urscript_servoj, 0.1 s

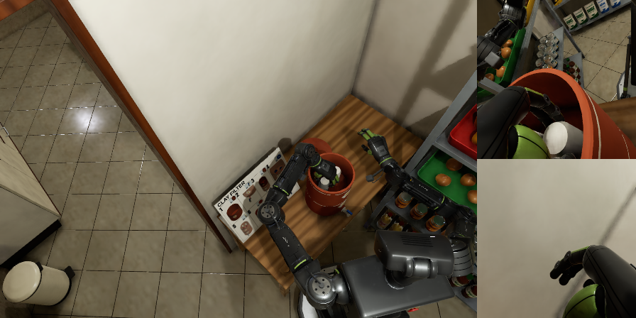R joints 32 42 -40 108 -21 -35 70, 621 -194 318, 81 13 -58, 57 8 82, 55, tips 15 12 125, 24 82 126, 6 82 125, -10 40 66, -21 39 60. L joints 80 19 -75 68 113 -89 -76, 486 29 279, 0 0 -100, 57 82 0, 38, tips 17 -21 124, 24 -74 125, 6 -74 125, -10 -43 56, -22 -42 51. Torso joints 470. Base. Camera -49 362 1645, 48 1 -88, -21 -97 -13
servoj([0.5571, 0.7412, -0.6954, 1.8810, -0.3686, -0.6134, 1.2178]) # right
rq_move(108) # right
set_thumb([0.015, 0.012, 0.125]) # right
set_index([0.024, 0.082, 0.126]) # right
set_middle([0.006, 0.082, 0.125]) # right
set_ring([-0.010, 0.040, 0.066]) # right
set_little([-0.021, 0.039, 0.060]) # right
servoj([1.3996, 0.3335, -1.3038, 1.1891, 1.9667, -1.5513, -1.3261]) # left
rq_move(154) # left
set_thumb([0.017, -0.021, 0.124]) # left
set_index([0.024, -0.074, 0.125]) # left
set_middle([0.006, -0.074, 0.125]) # left
set_ring([-0.010, -0.043, 0.056]) # left
set_little([-0.022, -0.042, 0.051]) # left
set_torso([0.470])
set_base([0.000, 0.000, 0.0000])

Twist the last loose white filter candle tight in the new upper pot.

set_thumb([0.015, 0.011, 0.125]) # right
set_middle([0.006, 0.081, 0.126]) # right
servoj([1.4124, 0.2695, -1.3038, 1.0926, 1.9757, -1.6579, -1.4797]) # left
rq_move(190) # left
set_thumb([0.017, -0.020, 0.124]) # left
set_index([0.024, -0.073, 0.125]) # left
set_middle([0.006, -0.073, 0.125]) # left
set_ring([-0.011, -0.043, 0.055]) # left
set_base([0.000, 0.000, -0.0002])
